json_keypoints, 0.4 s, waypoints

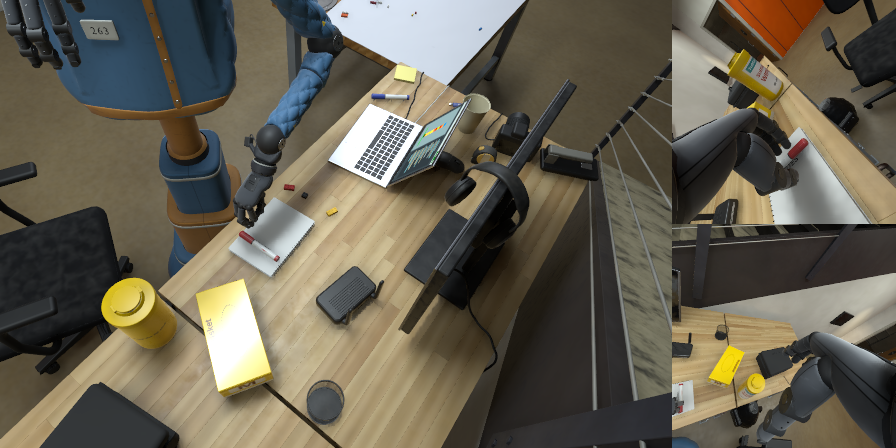R 365 12 685, 0 0 -100, 100 0 0, 96, tips 17 -13 122, 29 106 124, 6 107 125, -18 107 121. L 319 203 84, 18 11 -98, -70 71 -5, 31, tips 17 -23 123, 26 -70 125, 6 -71 124, -13 -40 67. Camera 948 286 1083, -50 12 -86, 14 99 5
{"right": {"points": [365.5, 12.3, 805.5, 307.3, 12.1, 685.6, 423.3, 12.1, 685.4], "thumb": [16.8, -12.6, 122.0], "index": [29.1, 105.9, 123.5], "middle": [5.6, 106.9, 124.6], "ring": [-18.0, 106.8, 121.1]}, "left": {"points": [297.2, 189.9, 200.9, 300.7, 220.7, 82.2, 336.4, 184.4, 84.8], "thumb": [17.0, -23.0, 123.4], "index": [25.6, -70.3, 124.7], "middle": [5.6, -70.6, 124.5], "ring": [-13.1, -40.5, 66.8]}}

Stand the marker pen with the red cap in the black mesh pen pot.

{"right": {"points": [365.7, 11.3, 805.4, 307.6, 11.1, 685.4, 423.6, 11.2, 685.3]}, "left": {"points": [308.1, 177.4, 215.4, 312.7, 210.0, 97.3, 349.2, 175.0, 99.9], "thumb": [17.0, -22.6, 123.6], "index": [25.7, -69.9, 124.8], "middle": [5.6, -70.7, 124.2], "ring": [-13.0, -40.4, 66.1]}}
